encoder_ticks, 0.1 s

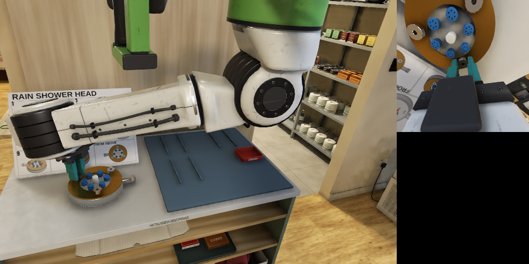R joints -74 77 104 69 -82 -73 135, 776 319 911, -1 -1 -100, -74 67 0, 24. Torso joints 533. Base. Camera -5 287 1463, 78 -41 -47, -43 -90 7
1207,2919,3229,2830,1111,1219,3580,24,533,0,0,2048

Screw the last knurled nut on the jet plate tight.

1205,2916,3227,2829,1112,1224,3580,39,533,0,0,2048
